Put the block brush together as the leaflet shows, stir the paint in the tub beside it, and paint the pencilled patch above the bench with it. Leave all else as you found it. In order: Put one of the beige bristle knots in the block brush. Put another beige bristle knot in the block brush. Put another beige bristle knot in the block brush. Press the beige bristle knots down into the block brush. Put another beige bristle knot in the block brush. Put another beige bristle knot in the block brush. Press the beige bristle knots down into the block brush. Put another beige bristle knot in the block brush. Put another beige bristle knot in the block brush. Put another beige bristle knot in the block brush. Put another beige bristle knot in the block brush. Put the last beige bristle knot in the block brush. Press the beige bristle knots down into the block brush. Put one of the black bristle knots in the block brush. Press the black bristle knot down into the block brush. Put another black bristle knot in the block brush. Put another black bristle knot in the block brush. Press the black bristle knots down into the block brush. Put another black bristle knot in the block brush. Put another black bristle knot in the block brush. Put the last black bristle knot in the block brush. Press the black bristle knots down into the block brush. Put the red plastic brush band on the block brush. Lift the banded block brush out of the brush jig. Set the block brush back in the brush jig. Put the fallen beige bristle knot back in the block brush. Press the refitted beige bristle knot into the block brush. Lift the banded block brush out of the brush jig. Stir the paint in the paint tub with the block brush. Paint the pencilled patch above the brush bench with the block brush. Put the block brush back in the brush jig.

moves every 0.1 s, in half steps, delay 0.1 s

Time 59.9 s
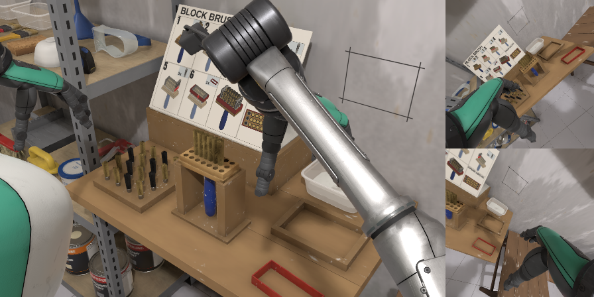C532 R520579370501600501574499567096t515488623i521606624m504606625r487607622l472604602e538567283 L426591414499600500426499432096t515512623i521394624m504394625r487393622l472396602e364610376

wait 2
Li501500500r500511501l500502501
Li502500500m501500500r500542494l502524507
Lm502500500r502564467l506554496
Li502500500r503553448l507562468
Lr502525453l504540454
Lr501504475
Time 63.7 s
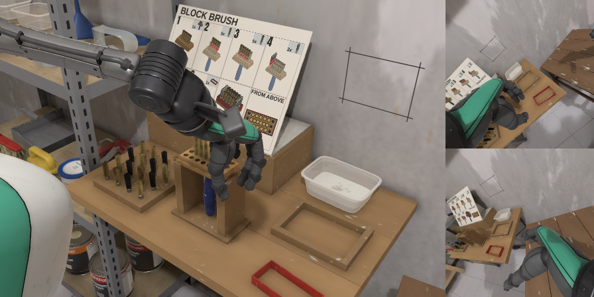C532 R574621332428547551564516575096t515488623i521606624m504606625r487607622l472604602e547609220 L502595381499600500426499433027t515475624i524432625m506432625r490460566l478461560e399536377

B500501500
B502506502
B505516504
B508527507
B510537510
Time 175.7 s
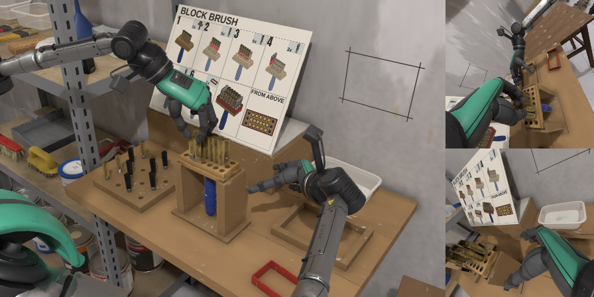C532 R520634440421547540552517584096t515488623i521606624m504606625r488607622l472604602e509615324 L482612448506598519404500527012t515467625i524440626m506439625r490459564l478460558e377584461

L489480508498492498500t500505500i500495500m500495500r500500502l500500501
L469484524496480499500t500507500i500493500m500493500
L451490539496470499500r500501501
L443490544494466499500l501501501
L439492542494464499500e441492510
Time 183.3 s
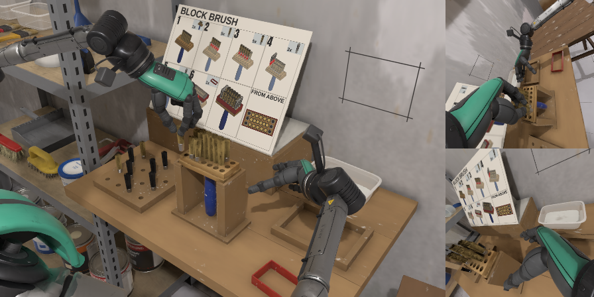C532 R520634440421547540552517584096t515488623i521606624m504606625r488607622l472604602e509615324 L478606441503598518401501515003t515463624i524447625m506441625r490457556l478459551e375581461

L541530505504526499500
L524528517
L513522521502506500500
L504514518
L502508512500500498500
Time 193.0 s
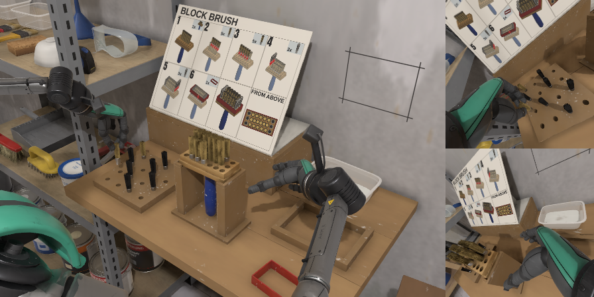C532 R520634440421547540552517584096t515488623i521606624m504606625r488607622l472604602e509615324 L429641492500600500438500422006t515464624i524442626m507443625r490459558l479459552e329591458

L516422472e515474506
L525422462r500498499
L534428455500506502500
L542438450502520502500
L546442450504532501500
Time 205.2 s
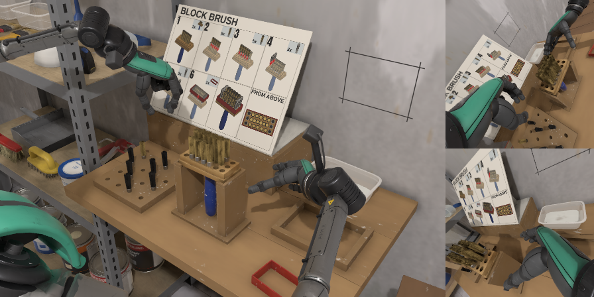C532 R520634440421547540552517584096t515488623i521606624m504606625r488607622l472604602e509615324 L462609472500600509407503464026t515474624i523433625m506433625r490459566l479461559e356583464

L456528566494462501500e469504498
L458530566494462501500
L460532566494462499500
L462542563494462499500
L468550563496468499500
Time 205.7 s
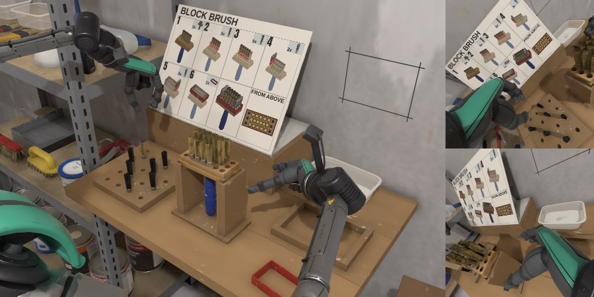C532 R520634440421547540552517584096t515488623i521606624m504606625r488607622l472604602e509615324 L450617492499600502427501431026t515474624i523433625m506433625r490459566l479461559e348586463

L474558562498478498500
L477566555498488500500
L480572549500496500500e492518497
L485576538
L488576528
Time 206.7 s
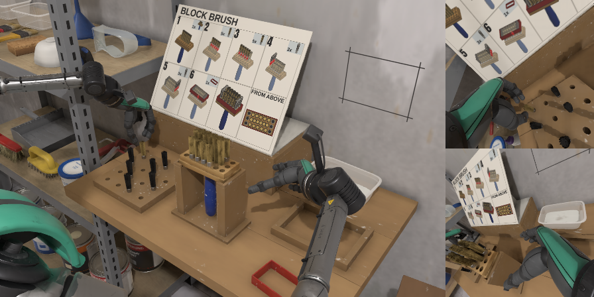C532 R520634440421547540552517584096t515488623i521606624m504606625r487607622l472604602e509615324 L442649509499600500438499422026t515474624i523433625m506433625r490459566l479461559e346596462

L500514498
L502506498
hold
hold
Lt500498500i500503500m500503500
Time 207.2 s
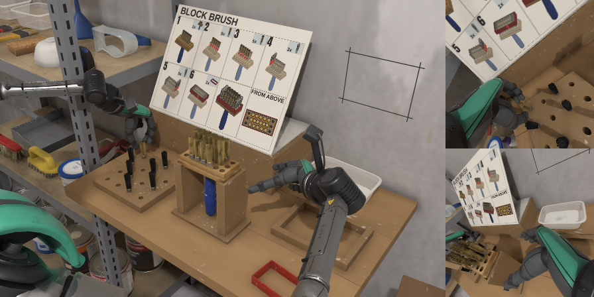C532 R520634440421547540552517584096t515488623i521606624m504606625r488607622l472604602e509615324 L442653509499600500438500422026t515474624i523433625m506433625r490459566l479461559e346597462

Lt500496500i500505500m500505500
Li500505500m500505500
Lt500496500i500505500m500506500
Lt500497500i500505500m500506500
Lt500497501i500505500m500506500
Lt499497501i500506500m500506500
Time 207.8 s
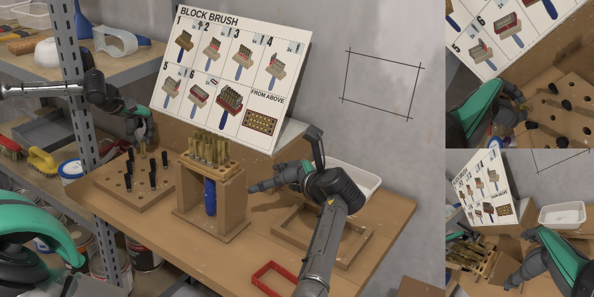C532 R520634440421547540552517584096t515488623i521606624m504606625r488607622l472604602e509615324 L442653509499600500438500422012t516468624i524441626m506441626r490459566l479461559e346597462

Lt499496500i500506500m500506500
Lt500499500i500506500m500506500
Lt500495499i500502499m500502499
Lt501489497i499502498m499503497r500500498l500499499
Lt501484495i499503498m499503497r500500497l500500497
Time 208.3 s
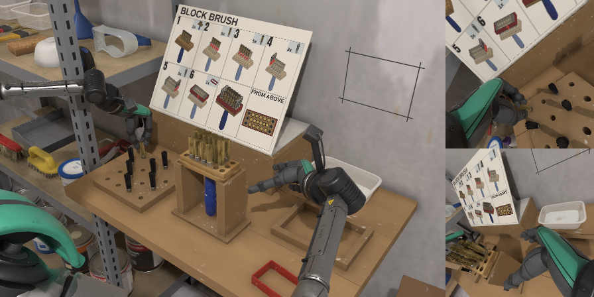C532 R520634440421547540552517584096t515488623i521606624m504606625r488607622l472604602e509615324 L442653509499600500438500422007t515469625i524446626m507446626r490459566l479461559e346597462

Li499505498m499505497l501500497
Li498507498m500506497r500500497l501500497
L500498500i498508497m500507497r500500497l501499497
L500496500
L500490500r500500497l500500498
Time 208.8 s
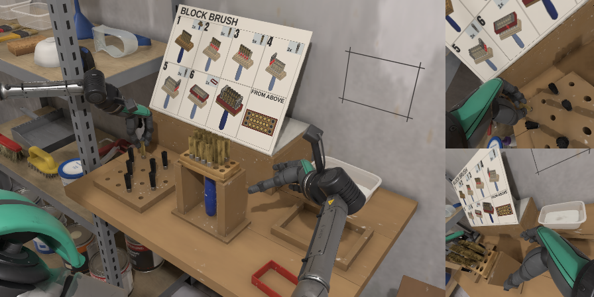C532 R520634440421547540552517584096t515488623i521606624m504606625r488607622l472604602e509615324 L442653509499600500438500422005t515465624i524444626m506445625r490459562l479461555e346597462

L500484500l500500498
L500474498
L500462498r500499497l500499498e496480503
L499448496
L501438490
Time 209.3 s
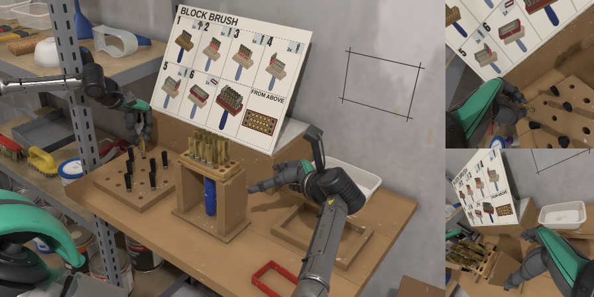C532 R520634440421547540552517584096t515488623i521606624m504606625r488607622l472604602e509615324 L442648509499600500438500422005t515465624i524445626m506446625r490459559l479460552e345595462

L504432481
L505428477r499499499l500499499
L510430466
L513432458
L519436447500508502500
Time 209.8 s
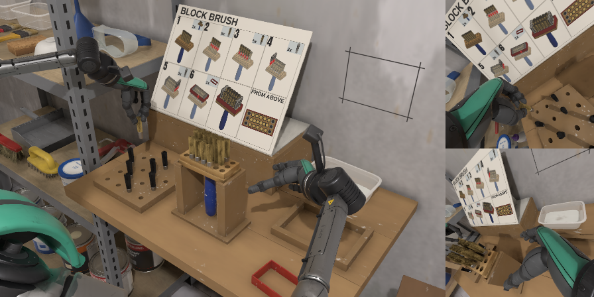C532 R520634440421547540552517584096t515488623i521606624m504606625r488607622l472604602e509615324 L443631504500600500438500422005t515465624i524445626m506446625r490458556l478459551e345590463

L524440436502518502500
L529446430504526501500e510478503
L533452425504532501500
L536458423504536501500
L536460425504538501500
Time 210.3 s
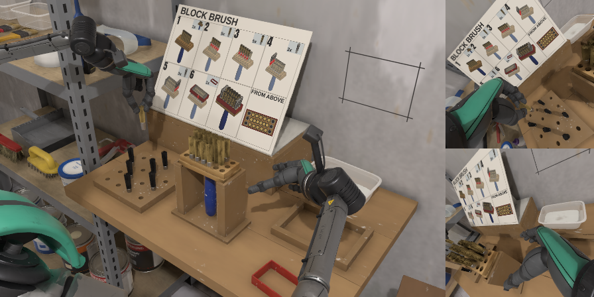C532 R520634440421547540552517584096t515488623i521606624m504606625r488607622l472604602e509615324 L450615485499600504423502436005t515465624i524445626m506446625r490458556l478458551e348584464

L538466424506538501500
L541470426506536501500e531486502
L542476424504536501500
L544478424504536501500
L548482423504536501500
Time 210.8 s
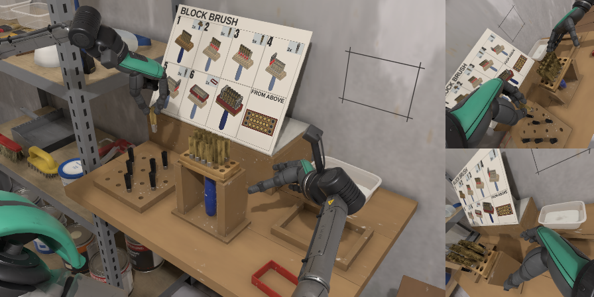C532 R520634440421547540552517584096t515488623i521606624m504606625r487607622l472604602e509615324 L460607467499600509407503462005t515465624i524445626m506446625r490458556l478458551e355582464

L550488423504536501500
L553492426506536501500e554490493
L555494428506536499500
L558498436504534499500
L559506442504532501500
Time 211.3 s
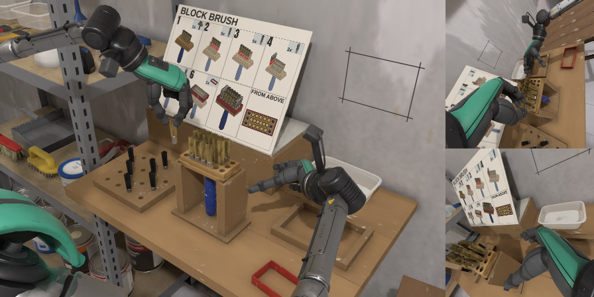C532 R520634440421547540552517584096t515488623i521606624m504606625r487607622l472604602e509615324 L475604446502599514400503498005t515465624i524445626m506446625r490458556l478458551e373580462

L560510452504530501500
L556516462504528499500
L548526482504526499500
L540532499504522499500
L526530513502514500500
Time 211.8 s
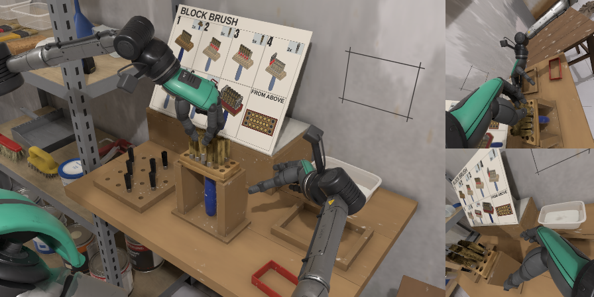C532 R520634440421547540552517584096t515488623i521606624m504606625r488607622l472604602e509615324 L488608437505598517402501522005t515465624i524445626m506446625r490458556l478458551e384582458

L512522517
L504512516500500498500
L501506510e496498503
L501502504
hold
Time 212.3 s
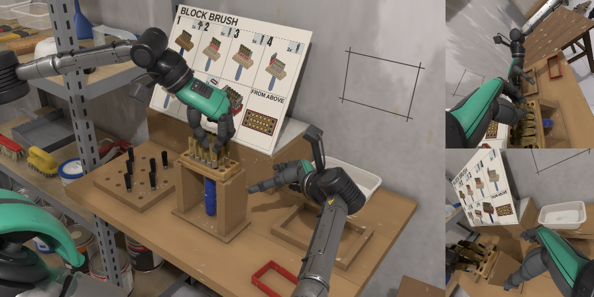C532 R520634440421547540552517584096t515488623i521606624m504606625r488607622l472604602e509615324 L492613440506598517404501527005t515465624i524445626m506446625r490458556l478458551e386584457

hold
hold
L500500498504500497500
L500502498
L500504498504500497500
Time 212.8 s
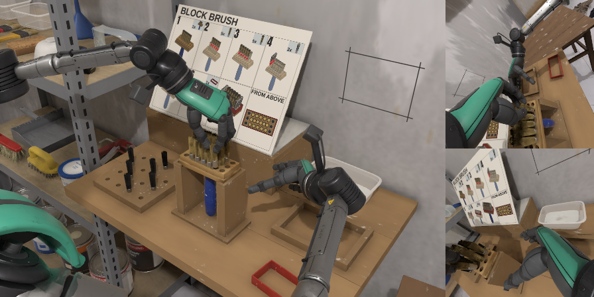C532 R520634440421547540552517584096t515488623i521606624m504606625r488607622l472604602e509615324 L492613440507598519404501528005t515465624i524445626m506446625r490458556l478458551e386584457

L500504500
L500506500
L500508502
L500508502
hold
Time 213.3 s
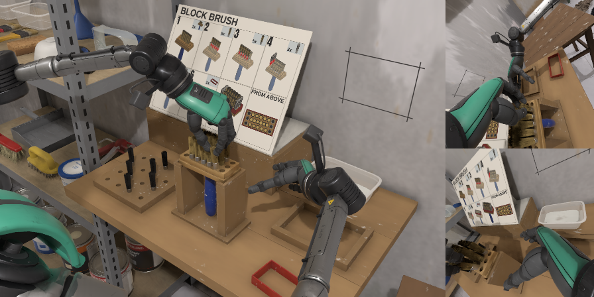C532 R520634440421547540552517584096t515488623i521606624m504606625r488607622l472604602e509615324 L492615440508598520404502528005t515465624i524445626m506446625r490458556l478458551e386585458

L498502500
hold
hold
hold
L500500500
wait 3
Lt500494499i499504499m500503499
Lt500499500i500501500m500501500
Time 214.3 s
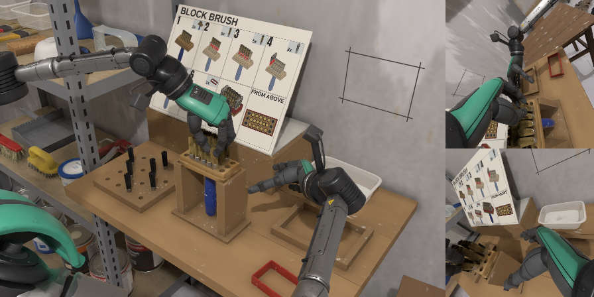C532 R520634440421547540552517584096t515488623i521606624m504606625r488607622l472604602e509615324 L492616440508598520404502527005t515465624i524445626m506446625r490458556l478458551e386585458

Lt500501500i500499500m500499500
Lt500501500i500498500m500498500
Lt500502499i500497499m500497499
hold
Li500498500m500498500
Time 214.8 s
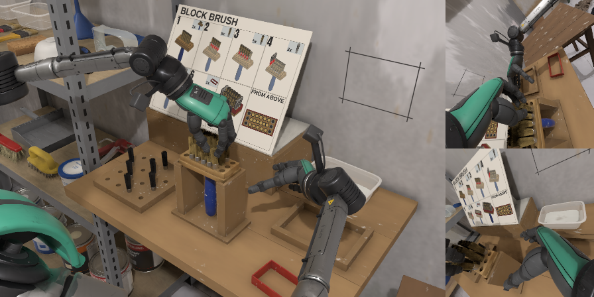C532 R520634440421547540552517584096t515488623i521606624m504606625r487607622l472604602e509615324 L492616440508598520404502527010t515468624i524442625m506443625r490458556l478458551e386585458

hold
L500498498t500499500i500498500m500497500r500501502l500501501
L500492498r500501504l500502505
L498484498t500498501l500501504
L498478498r500501506l501502504
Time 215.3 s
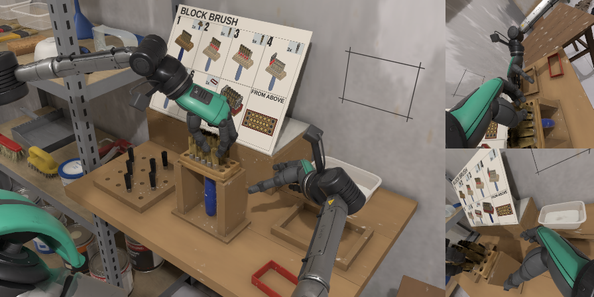C532 R520634440421547540552517584096t515488623i521606624m504606625r488607622l472604602e509615324 L492615440508598520404502527013t515468624i524440625m506440625r490459559l478460553e386585458

L498480498t500499500i499500500l501501504
L500488500r500501505l501501504
Lr500500502
Lr500500502
Ll500500501
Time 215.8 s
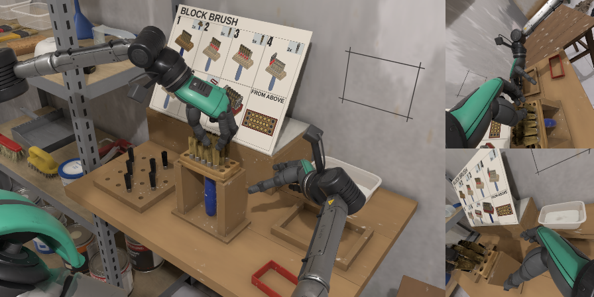C532 R520634440421547540552517584096t515488623i521606624m504606625r487607622l472604602e509615324 L492612440508598520404502527012t515467624i523439625m506439625r490460566l479461559e386583458

L500496498
L500490498
L497488496498500500500t500496500i500504500m500505500
L493494493496500503500
L491500493496500503500t500496500i500504500
L493502495t500496500i500504500m500505500
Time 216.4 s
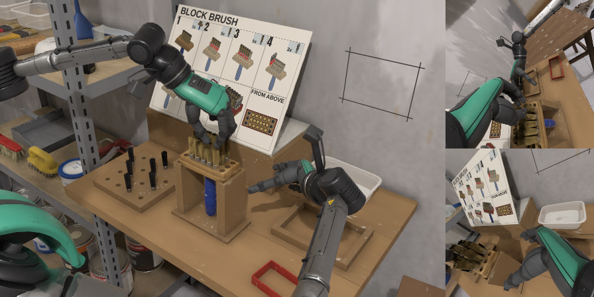C532 R520634440421547540552517584096t515488623i521606624m504606625r488607622l472604602e509615324 L492610439507598519404502527006t515464624i523442625m506443625r490460566l479461559e386583458

L498504498t500496500i500504500m500505500
L500502500t500496500i500505500m500505500
Lt500496500i500504500
Lt500497499i500502499m500502499
Lt500492497i499504498m499505498r500500498l500499498
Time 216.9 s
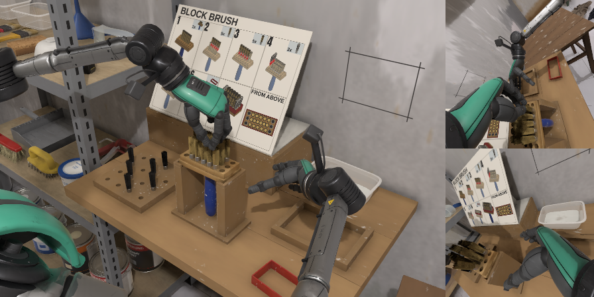C532 R520634440421547540552517584096t515488623i521606624m504606625r488607622l472604602e509615324 L491611439506598518404501527000t516459625i524448626m506449625r490460566l479461559e386583458

Lt501488496i499506498m499506497r500500497l501500497
Ll501500497
L500500498r500500497l501499497
L504500497r500500497l501500497
L504502497l500500498
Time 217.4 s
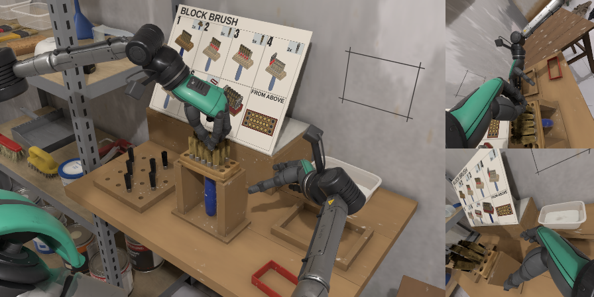C532 R520634440421547540552517584096t515488623i521606624m504606625r487607622l472604602e509615324 L491611439506598518404501527000t515457624i524449625m506450625r490460562l479461556e386583458

L504504499r500500497l500500498
L502508502r500499497l500500498
L503508504l500499498
L501508506r500499498
L501506506r500499498l500499499
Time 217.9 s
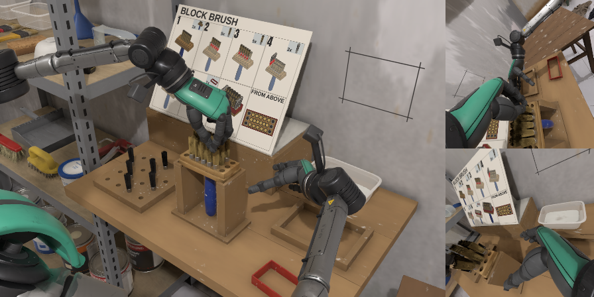C532 R520634440421547540552517584096t515488623i521606624m504606625r488607622l472604602e509615324 L492613439507598518404501528000t515457624i524449625m506450625r490459558l479460552e386584457

L501510506l500499499
L501516504r500499499
L500516502r500499499l500499499
L500516500
Lr500499499
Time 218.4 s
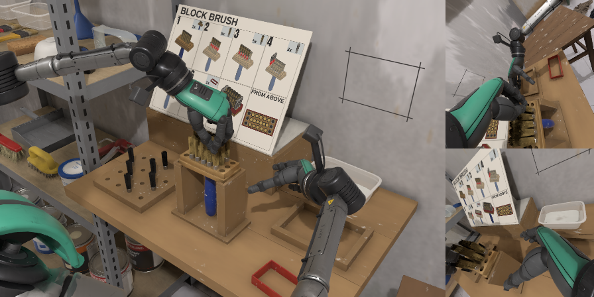C532 R520634440421547540552516584096t515488623i521606624m504606625r488607622l472604602e509615324 L492614440507598518404502527000t516457624i524449625m506452623r490458557l478459551e386585457

hold
hold
L500518502
L500520502
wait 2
L500504502
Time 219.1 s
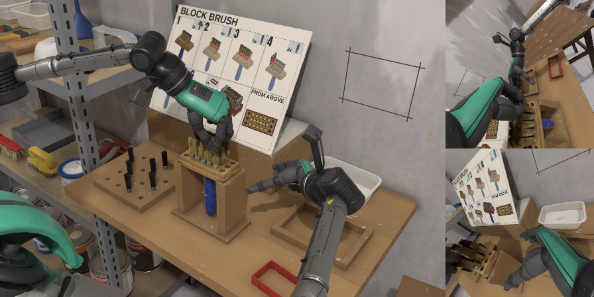C532 R519634440421547540552516584096t515488623i521606624m504606625r488607622l472604602e509615324 L492614440508598518404502528000t516457624i524449625m505453623r490457556l478458551e386585457

L498488502
L489484509498500502500e491486505
L478488515
L479500513
L491510505
